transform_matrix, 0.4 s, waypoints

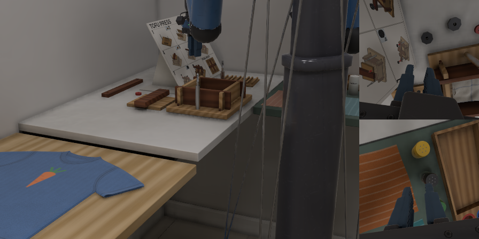R 345 -286 153, 28 -7 -96, 60 -77 23, 22. L 523 100 154, 0 0 -100, -93 -37 0, 20. Base. Camera -1215 756 506, 90 -31 -32, -33 -95 -1
right matrix: 0.751 0.596 0.284 0.345 0.636 -0.768 -0.071 -0.286 0.176 0.234 -0.956 0.153; gripper: 0.022
left matrix: 0.371 -0.929 -0.003 0.523 -0.929 -0.371 0.003 0.100 -0.004 0.002 -1.000 0.154; gripper: 0.020
base: 0.000 0.000 0.000

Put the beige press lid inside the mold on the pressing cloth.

right matrix: 0.751 0.596 0.283 0.346 0.637 -0.768 -0.071 -0.286 0.175 0.234 -0.956 0.153
left matrix: 0.505 -0.863 -0.005 0.481 -0.863 -0.505 0.001 0.179 -0.004 0.004 -1.000 0.137; gripper: 0.060
base: 0.000 0.000 0.001
